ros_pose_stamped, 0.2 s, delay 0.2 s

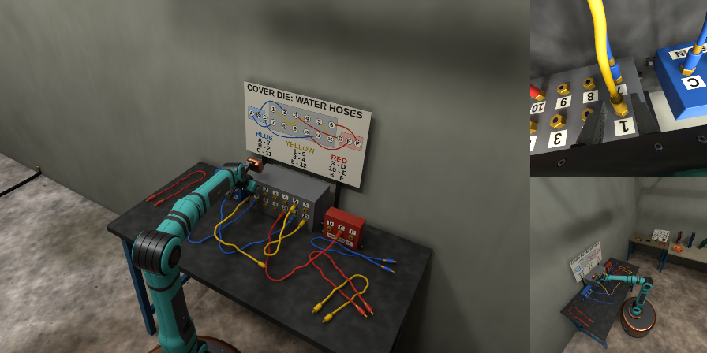R 692 -109 126, 55 -20 -81, 35 94 0, 36. Base. Camera -718 -495 1220, 80 19 -57, 22 -97 0
pose: {position: {x: 0.6918, y: -0.1090, z: 0.1259}, orientation: {x: 0.166, y: 0.937, z: -0.055, w: 0.301}}
gripper: {position: 0.0355}
base: {forward: 0.0000, left: 0.0000, turn_left: 0.000}

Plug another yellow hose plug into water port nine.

pose: {position: {x: 0.6718, y: -0.1082, z: 0.1502}, orientation: {x: 0.191, y: 0.932, z: -0.062, w: 0.302}}
base: {forward: -0.0003, left: 0.0001, turn_left: 0.000}
